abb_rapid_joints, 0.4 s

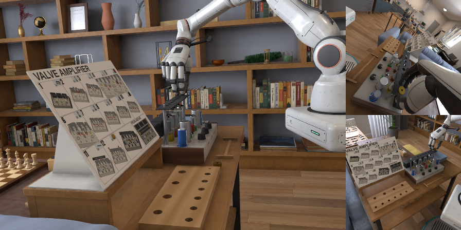R joints 53 40 71 2 103 -154, 504 -404 994, 2 -1 -100, 50 87 0, 36, tips 21 38 176, 34 95 178, 9 95 177, -14 57 94, -30 55 85. Torso joints 533. Base. Camera 699 1028 1178, -10 -98 -20, -99 12 -6
MoveAbsJ [53.5,40.2,70.9,1.7,103.3,-154.0], vmax, fine, tool0;
g_MoveTo 35.7;
Set_thumb [21.5,37.7,176.4];
Set_index [33.9,94.6,177.6];
Set_middle [8.7,94.9,177.4];
Set_ring [-14.2,57.4,94.1];
Set_little [-30.2,55.3,84.5];
Set_torso [532.6];
Set_base [0.0,0.0,0.0];

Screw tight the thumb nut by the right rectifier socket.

MoveAbsJ [52.9,42.2,67.6,-1.6,107.5,-156.4], vmax, fine, tool0;
Set_thumb [21.6,37.2,176.5];
Set_index [33.9,93.8,177.6];
Set_ring [-14.2,57.6,93.8];
Set_little [-30.3,55.8,83.9];
